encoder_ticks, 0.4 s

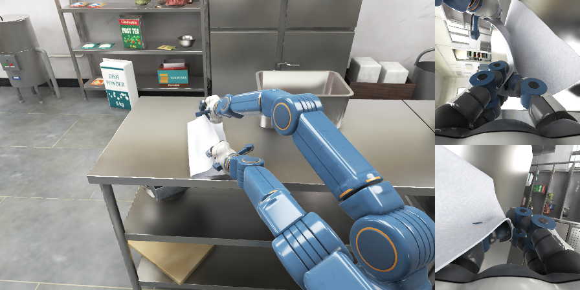R joints 56 48 -4 52 21 2 -25, 447 -857 78, 51 -72 -47, 19 -43 88, 0, tips 0 -5 110, 18 7 113, -17 6 113. L joints -57 95 21 38 53 -17 -64, 390 -577 75, 49 -82 -31, -40 10 -91, 0, tips 0 7 116, 19 -6 119, -18 -7 119. Torso joints 95. Camera 316 199 635, 7 -82 -56, -100 -7 -2
2688,2593,2003,2636,2292,2065,1764,0,0,-5,110,18,7,113,-17,6,113,1395,3125,2286,2478,2654,1857,1324,0,0,7,116,19,-6,119,-18,-7,119,95

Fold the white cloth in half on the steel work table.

2756,2604,2106,2665,2243,2025,1716,0,0,5,101,15,-3,106,-15,-2,106,1371,3136,2251,2480,2718,1852,1243,0,0,-1,110,15,-1,116,-15,-1,116,95
